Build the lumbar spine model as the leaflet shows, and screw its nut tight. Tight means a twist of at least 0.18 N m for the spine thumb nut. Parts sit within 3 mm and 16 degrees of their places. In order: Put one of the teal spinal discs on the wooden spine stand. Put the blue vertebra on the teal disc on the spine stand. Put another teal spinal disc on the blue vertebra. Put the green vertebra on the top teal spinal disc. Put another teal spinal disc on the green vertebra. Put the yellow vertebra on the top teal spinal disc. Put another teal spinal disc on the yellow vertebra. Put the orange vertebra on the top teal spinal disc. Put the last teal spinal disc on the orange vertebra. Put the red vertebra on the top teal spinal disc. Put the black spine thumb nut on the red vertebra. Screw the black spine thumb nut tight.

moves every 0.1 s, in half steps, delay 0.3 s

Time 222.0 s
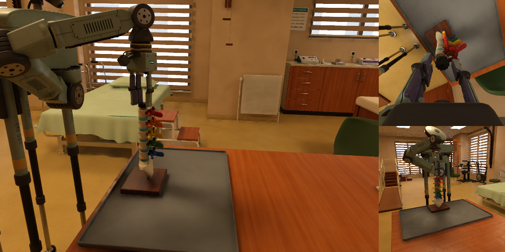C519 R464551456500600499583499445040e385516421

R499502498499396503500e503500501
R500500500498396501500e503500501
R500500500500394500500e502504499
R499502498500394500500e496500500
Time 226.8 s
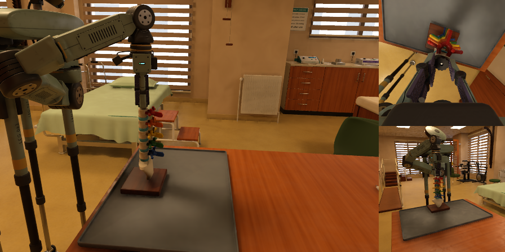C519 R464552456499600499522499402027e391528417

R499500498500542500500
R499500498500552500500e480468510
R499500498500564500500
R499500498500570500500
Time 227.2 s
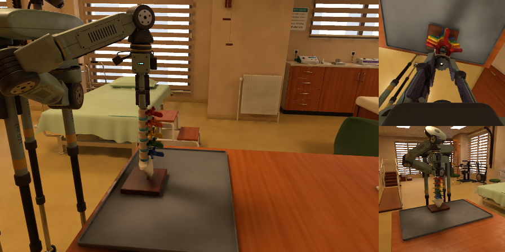C519 R464552456499600499508499400027e391527417

R499498498500572500500
R500498500500572500500e493486507
R500500500500574500500e498494504
R499500498500572500500e502502499
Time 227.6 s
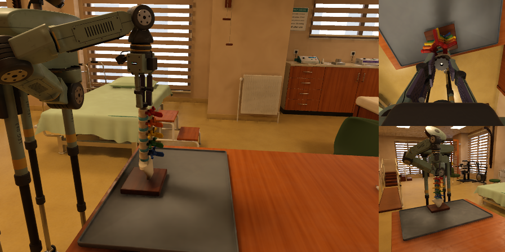C519 R463552456499600500461499408027e386520420

R499500498500572500500e498498501
R499500498500572500500e502502499
R499500498498574501500e500498500
R499500498498572501500e502502499
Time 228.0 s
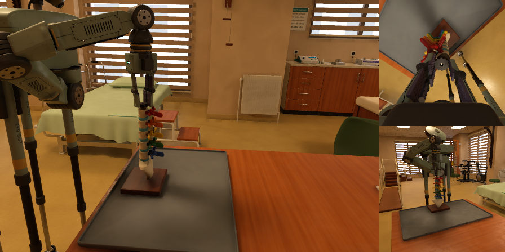C519 R463552456499600500418500442027e385518421

R499500498498572501500e498498501
R499500498498572501500e502502499
R499500498498572501500e500498500
R501500497498572501500e502502499
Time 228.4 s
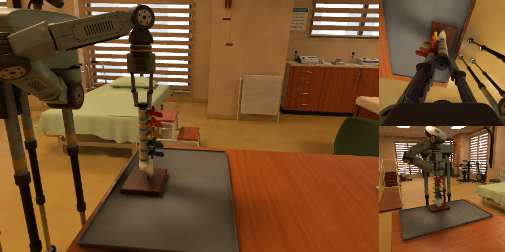C519 R463552457499600501400499494027e385518420

R501500497498574501500e499496503
R501498497500574500500e502502499
R501500497500572500500e498498501
R499500498498572501500e502502499
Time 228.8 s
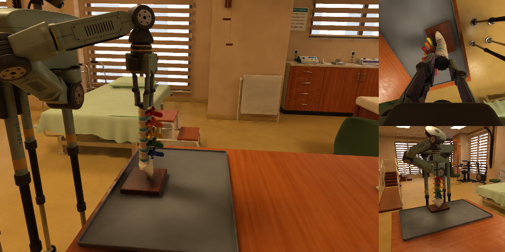C519 R464552457500600501412499547027e386518420

R499500498498574501500e500498500
R498500497500574500500e502502499
R498500497500572500500
R499500498498574501500e498492504
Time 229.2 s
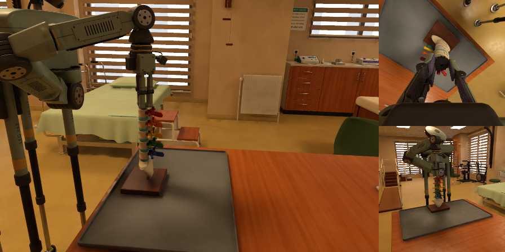C519 R464552457500600501450499586027e386518420

R499500498498572501500e501498502
R499500498498572501500e502502499
R499500498498570501500e497500499
R498498497498572501500e500500500
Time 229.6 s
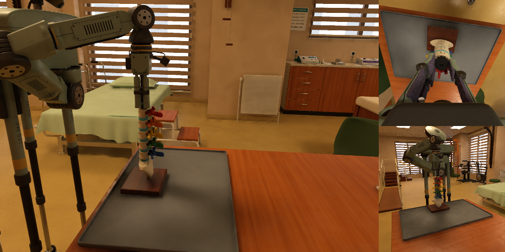C519 R464552457500600500503500600027e385517421

R498498497498574501500e498498501
R498498497498572501500e500500500
R498498497498574501500e498498501
R499498498498572501500e502500499
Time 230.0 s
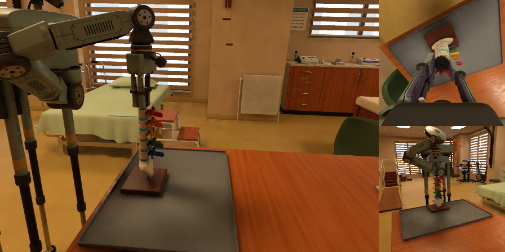C519 R464552457501600500554500584027e385518421

R499498498498568501500e502500499
R499498498498558501500
R499498498498546501500e498496501
R499498498498532501500e507514493
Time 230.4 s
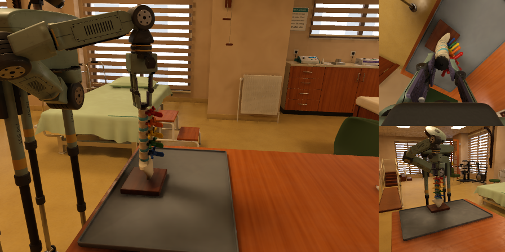C519 R464552456501600500590500544027e385518421

R499498498500518500500
hold
hold
R499498498500510500500
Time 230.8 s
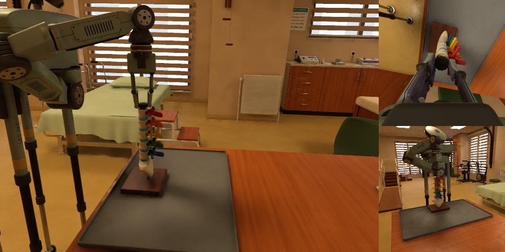C519 R464552456501600499599500514027e385518420

R499498498500522500500
R499498498500536500500e498492504
R499496498500546500500e505506497
R499496498500554500500e504502500
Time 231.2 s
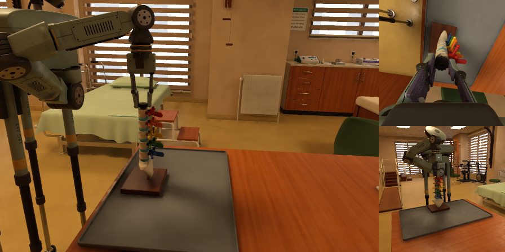C519 R464552456500600499600500507027e385518421

R499496498500560500500e499496503
R499496498500558500500e501496502
R499496498500552500500e503502498
R499498498500540500500
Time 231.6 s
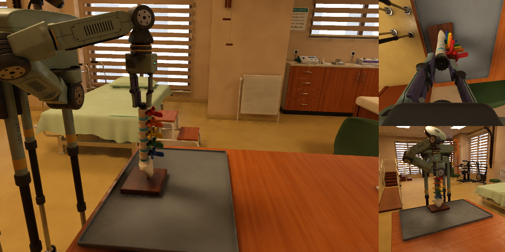C519 R464552456500600499596500471027e385518421

R500498500498528501500
R500498500498516501500
R499498498500506500500
hold
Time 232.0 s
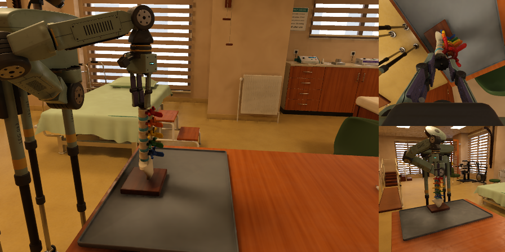C519 R464552456500600499580500440027e385518421

hold
R499498498500498500515
R499498498500498500512
R500498500500500500500
hold
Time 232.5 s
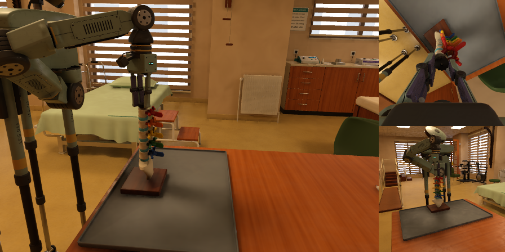C519 R464552456500600499577500436027e384516421

hold
hold
R500500500500488500500e506514494
R500500500500466500500
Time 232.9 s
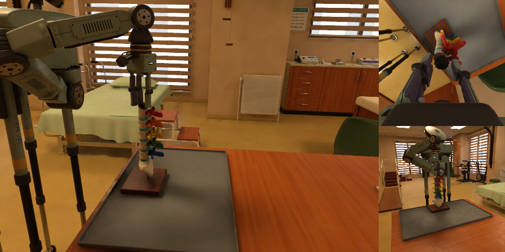C519 R464552456500600499577500436040e384516421

R500500500500440500500
R500500500500414500500
R500502500500398500500e517526489
R501502502501394502500e503502498
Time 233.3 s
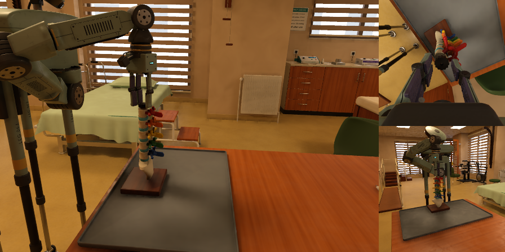C519 R464552456500600499584500446040e386519420

R499500503500392500500e499494503
R498500501500394500500e502502499
R498500501500394500500e502502499
R500500500500392500500e500498500
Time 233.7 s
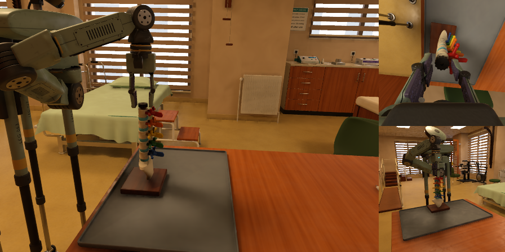C519 R464552456500600500599500514040e389523418

R500500500500392500500e500500500
R500500500500394500500e498498501
R500500500500396500500e500500500
R497498499500394500500e502504499
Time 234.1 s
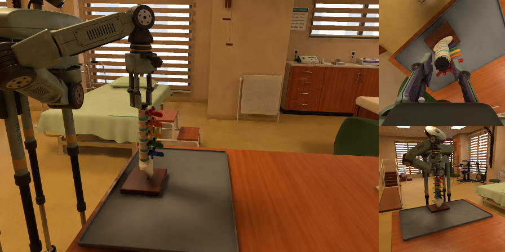C519 R464552457500600500559500581040e389524418

R497498499500392500500e500500500
R500500500500394500500e495492503
R500500500500396500500e498494504
R502498499501394502500e504502500
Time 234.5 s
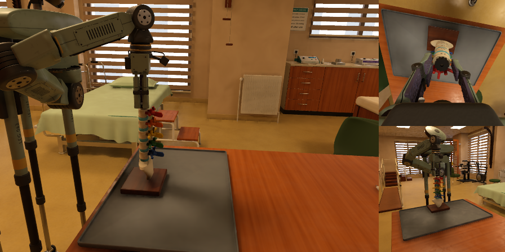C519 R463552457500600500482500598040e389524418

R502498499501394502500e504502500
R500500500500394500500e500500500
R500500500500394500500e497500499
R500500500500396500500e498498501
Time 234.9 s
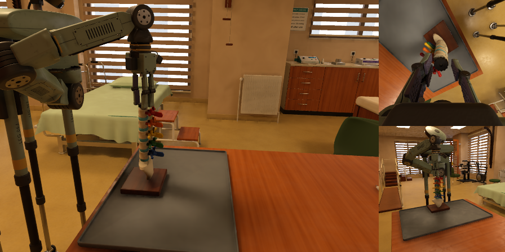C519 R463552456500600500417499555040e389524418

R500500500500394500500e502502499
R500500500500392500500e503504498
R500500500500394500500e500500500
R499500498500396500500e495494503
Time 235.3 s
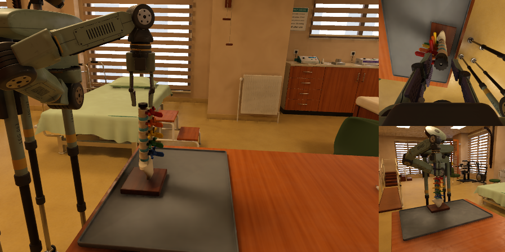C519 R463552456499600500402499480040e389523418

R501500497500396500500e502502499
R502500499500394500500e506504499
R502500499500406500500e511512495
R500500500500426500500
